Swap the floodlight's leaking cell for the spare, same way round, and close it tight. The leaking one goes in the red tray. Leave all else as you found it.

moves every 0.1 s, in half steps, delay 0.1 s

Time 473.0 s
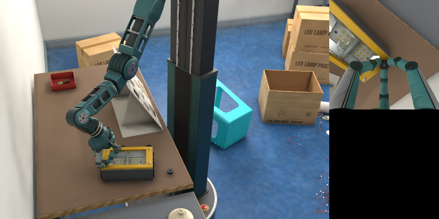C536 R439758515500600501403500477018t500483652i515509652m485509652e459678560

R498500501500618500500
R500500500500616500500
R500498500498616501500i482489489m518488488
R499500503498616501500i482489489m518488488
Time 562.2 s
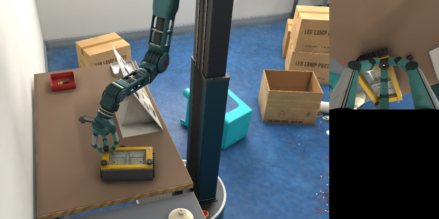C536 R438758536500600500572500570023t500479653i517510653m484509653e488695602

Rt500517493i483490490m518490489
Rt500518491i481489488m520488487
R502500501500516500500
R502500501500536500500
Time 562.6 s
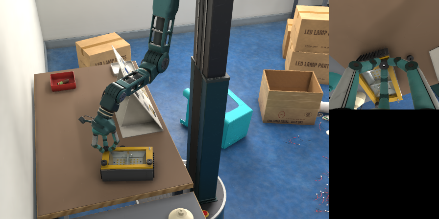C536 R438758536500600500572500569019t500482652i515509652m485509652e488695602

R502498501501562498500m519489488
R502498501501588498500
R502498501500604500500
R502498501502612501500
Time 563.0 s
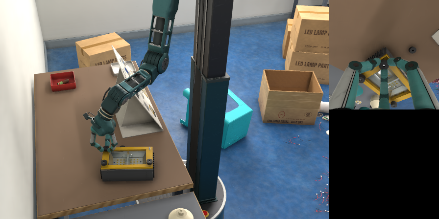C536 R438758536501600500594499534018t500482652i515509651m485508652e488694599

R502498501503614500500
R502498501503614500500
R502498501503614500500
R502498501500614500500
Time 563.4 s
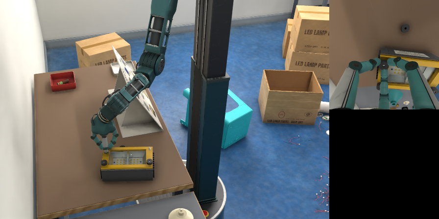C536 R438758536500600500589499455018t500482652i515509651m485509652e483689586

R502498501500616500500
R502498501501614498500i481491489m520490488
R502498501501614498500i481491489m520490488
R502498501501614498500i481491489m520490488
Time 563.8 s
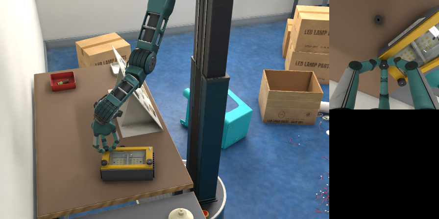C536 R438758536500600499528499404018t500482652i515509651m485509652e474679574

R502498501501614498500i481491489m520490488
R502498501501616498500i481491489m520490488
R502498501498616499500i481491489m520490488
R502498501498614499500i481491489m520490488
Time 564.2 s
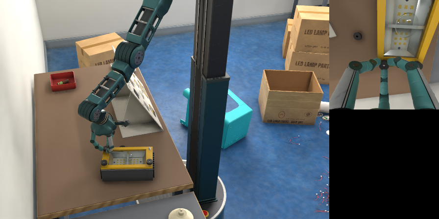C536 R438758536500600500448500415018t500482652i515509651m485509652e463669568

R502498501498614499500i481491489m520490488
R502498501500614500500i481491489m520490488
R502498501500614500500i480492489m520490488
R502498501498614499500i480492489m520491488
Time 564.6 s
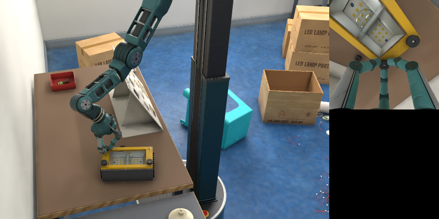C536 R438758536500600501402500481018t500483652i515509651m485509652e462676578

R502498501497614500500i480492489m520491488
R502498501499616502500i480492489m520491488
R502498501499616502500i480492489m520491488
R502498501499614502500i480492489m520491488
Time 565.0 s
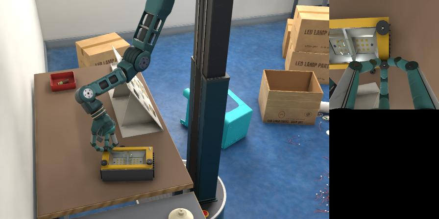C536 R438758536500600501419500559018t500483652i516509652m485508652e470687591

R502500501499604502500i480492489m520492489
R502500501499586502500i479492489m520492489
R502500501499556502500i479492489m520492489
R502500501500526503500i480493489m520492489
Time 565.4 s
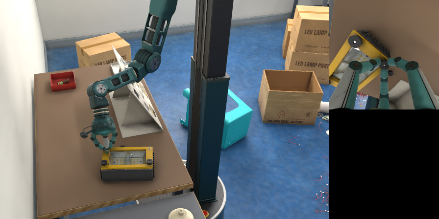C536 R438758536501600500479500598018t500483652i516509652m485508652e480693600

R502500501500508503500i480493489m520493489
Ri480493489m520493489
Ri480492490m519493490
Rt500507497i490496496m509497496
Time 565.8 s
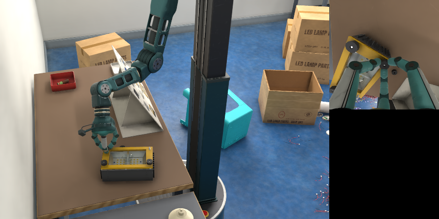C536 R438758536501600500490500600018t500483652i516509652m486508652e482694601

R502500501502498501500t500499500i499500500m500500501
R502500501502486501500i501500500m499500500
R502500501499468502500t500499500i501500500m499501500
R499498502499440502500t500498499i501500499m498501499
R499496502500410500500t500497499i502501499m497502499
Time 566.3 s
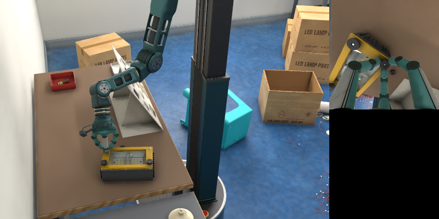C536 R439758536501600500479500598023t500481652i519511653m485509652e481693600

R497496500500392500500t500492500i506504499m492504500
R497496497500386500500i507504500m493504501
R497498497500386500500i504502501
R498498499500386500500m497502501
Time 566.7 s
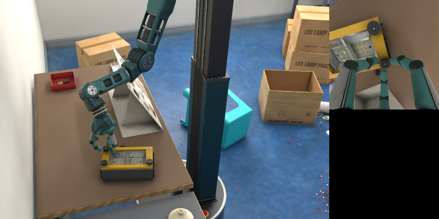C536 R438758536500600500420500560036t500473652i524514652m478513652e471688592

R500498500501386498500
R500498500503386500500
R498498499500386500500
R501500498500386500500i499500500
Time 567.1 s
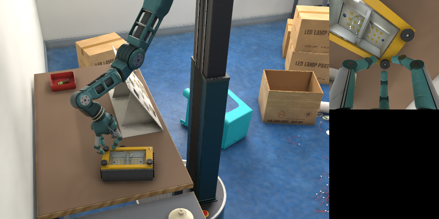C536 R438758536500600500402500482040t500472652i525515653m476514653e463677579

R501500498500386500500
R501498498502386501500
R500498500502384501500
R502500501500384500500
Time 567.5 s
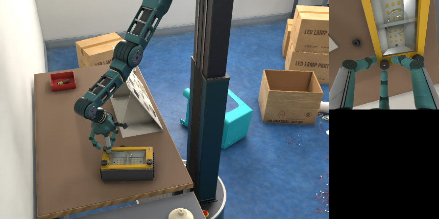C536 R438757536501600499446500416040t500472652i525514653m476514653e463670569

R500500500499386502500
R501500498499386502500
R501500498499386502500
R502502501499386502500
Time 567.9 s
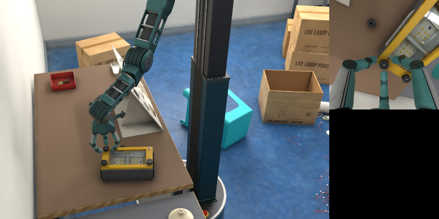C536 R438757536501600500526499403040t500472652i525514653m475514653e474679573

R502502501499386502500
R500500500499386502500
R500500500499386502500
R502500501499386502500
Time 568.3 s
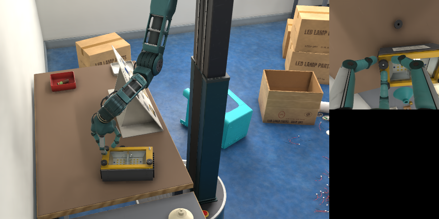C536 R438757536501600500589499454040t500472652i525514653m475514653e483689586

R502500501497386500500
R502502501497386500500
R500504500497398500500
R498504499497416500500
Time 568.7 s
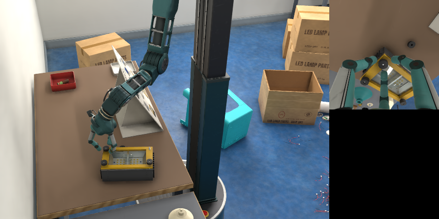C536 R439757536501600501594499534040t500472652i525514653m475514653e488694598

R498504499497444500500
hold
R500502500498494499500
hold
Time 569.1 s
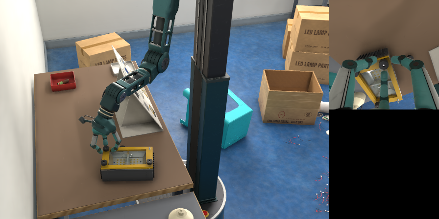C536 R438758536500600500572500570040t500472652i525514653m475514653e489695602

hold
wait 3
R502500501
hold
hold
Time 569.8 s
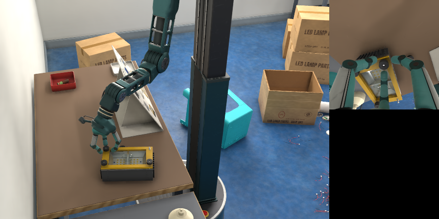C536 R438758536500600500572500570040t500472652i525514653m475514653e488695603

hold
Rt500503501i497498500m504498500
Rt500504501i495497500m505497500
Rt500505500m505497500
Rt500506500i495497500m505497500
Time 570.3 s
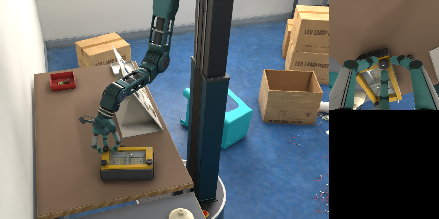C536 R438758536500600500572500570034t500474653i522513653m478513653e489695603

Rt500506500i495497500m505497500
Rt500506500i495497500m505497500
R500500503t500500499i495497499m505497499
Ri499499500m503498500
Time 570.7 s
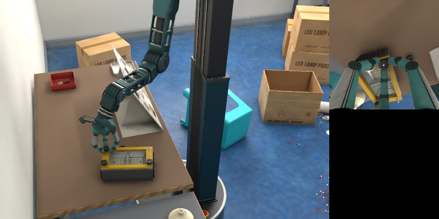C536 R438758536500600500572500570023t500479654i517510653m484509653e489695603

R502500501t500510496i491495495m509495495
Rt500516494i486492492m514492492
R500500500500504500500i485491491m514491491
R499500502500522500500t500516493i484491491m516491490
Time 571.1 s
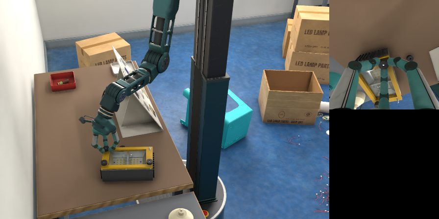C536 R438758536500600500572500570019t500480653i515509652m486508653e489695603

R502498501502544501500t500514494i486492493m514492492
R502498501503570500500
R502498501501592498500t500516493i484490491m516490490
R500498503500608500500t500518492i481489489m518489489
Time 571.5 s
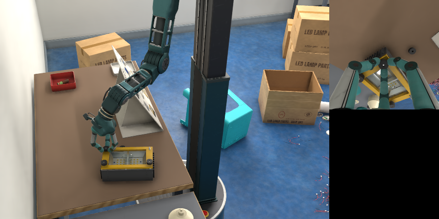C536 R439758536501600500592499539019t500480653i515509652m486508652e488695600

R499498504502614501500t500519491i481488488m518489488
R499498502502616501500t500519491i483489489m519488488
R500498500503618500500i483489489m520487487
R500498500500618500500
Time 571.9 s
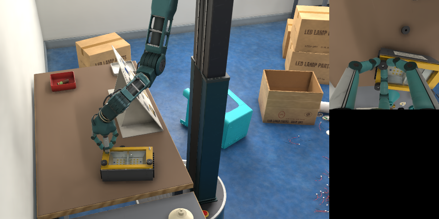C536 R439758536500600500592500460018t500480653i512507651m484509653e485691589

R497498500501616498500i486491492m521486487
R497498500501616498500i485490491m521486487
R496498502501616498500i486491492m521486487
R497498503501616498500i485491491m521485487
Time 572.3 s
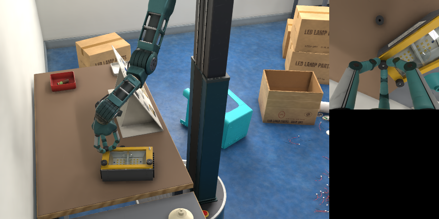C536 R438758536500600500532500405018t500482653i514508652m484509653e476682576

R499498502501616498500i483490490m521485487
R499498504501618498500m523484485
R500498503500614500500m521485486
R500500503500600500500t500515492m522485486
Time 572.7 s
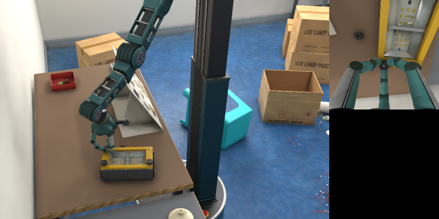C536 R438758536500600500452500412018t500484652i515509652m483510653e465671569

R499502502498580499500i480489488m523485485
R500502503498548499500i480489488m522485486
R498500499500520500500t499512494i478489488m522485486
R497500500500506500500i478489488m522486486
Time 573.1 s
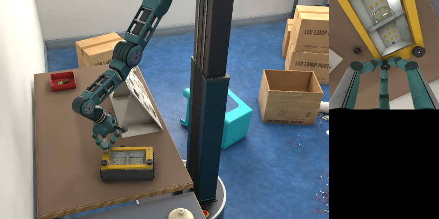C536 R439758536500600500418500443018t500486651i516509653m484510653e462672572

Rt499510495i478489488m523486486
Ri478490487
Rt499510495i478490487
Rt499510495i477490487
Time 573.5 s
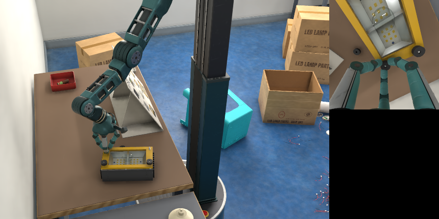C536 R439758536501600500417501444018t500486651i516509653m483510653e462672572

R497502500500502500500t499510495i477491487
R497502500500518500500t499510495i477491487m524487485
R497500500499540502500t499510495i477492487m524487485
R497500500499572502500i477492487m524487485
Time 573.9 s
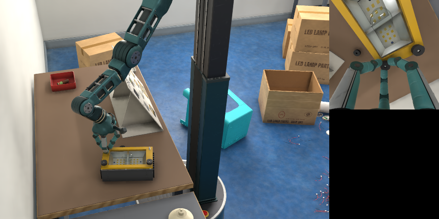C536 R439758536501600500413501451018t500486651i516509652m483510653e461672572

R499500502500598500500t499511495i476492487m524488485
R500500503500612500500i477493488m524488486
R499500502500618500500t499512494i476492487m524488485
R502500501500618500500t499513494i476492488m523489486
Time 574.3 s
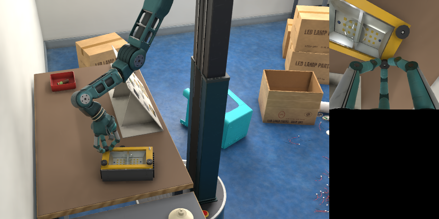C536 R438758536500600501401500517018t500483652i516509652m486508652e464680582

R502500501499618502500i476492487m522489486
R501500498497616503500i475491486m520491487
R501500498499614502500t499515493i474491486m520491488
R500500494499600502500i476491487m518492489
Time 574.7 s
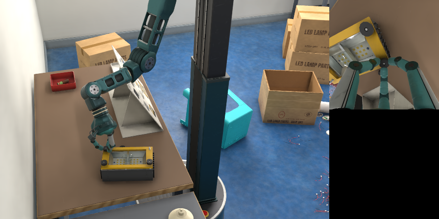C536 R439758537501600501446500584017t500481653i517510653m489506650e474690595

R497502495499580502500i475490486m517493490
R498502496499548502500t500517492i474490485m517493490
R495500496i475490486m517493491
R495500496499504502500i476490487m516493491
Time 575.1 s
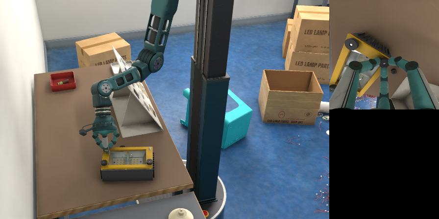C536 R439758537501600500490500600017t500481653i517510653m489506650e482694601

Ri476490486m516494491
Rt500514494i480492490m514495493
Rt500505498i492497497m505498498
R497502497502494501500t500499500i501500500m499500500
R496500499502478501500t500499500
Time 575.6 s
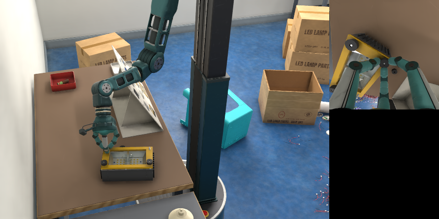C536 R439758536501600500490500600019t500481653i518510653m488507651e482694601

R496500499500460500500t500498500i501501500m499501500
R496498499500430500500t500498500i501501500m499501500
R498496499500402500500t500495500i504502500m496503500
R498496499500386500500t500493499i506504499m490506500
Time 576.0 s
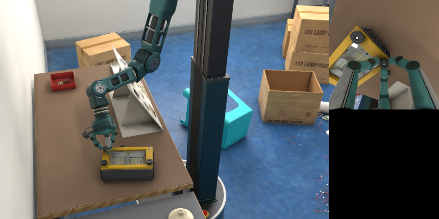C536 R438758536500600500455500589025t500478653i520511653m485509651e479692598

R500498500500382500500i505503499
R500498500500384497500m494504501
R501498498501384498500i501500500
R501498498501384498500
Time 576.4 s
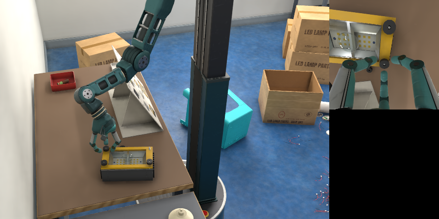C536 R438757536499600500404499528040t500471652i525514652m476514652e468685588

R503498500501384498500
R502498501501384498500
R503498500501386498500
R503498500503386500500
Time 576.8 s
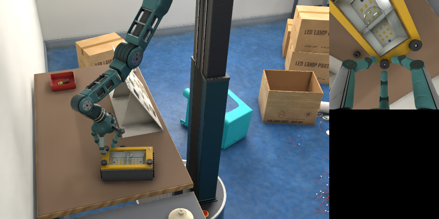C536 R438758536500600499415499447040t500471652i525514652m476514652e462675575

R501498498502386501500
R501500498500386500500
R502500501500386500500
R502500501502386501500
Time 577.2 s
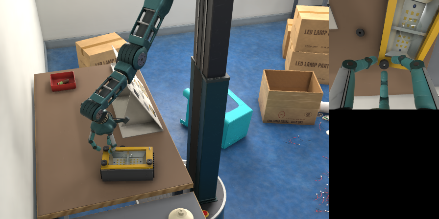C536 R438757536501600499481500402040t500471652i525514652m476514652e467673569

R502500501502386501500
R503500500499386502500
R502502501499386502500
R502502501499386502500
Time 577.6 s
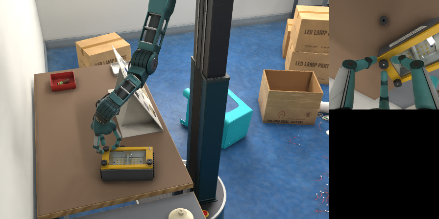C536 R438757536501600500559499420040t500471652i525514652m476514652e477683577

R502500501500386500500
R502500501500386500500
R502500501499386502500
R500502503497386500500
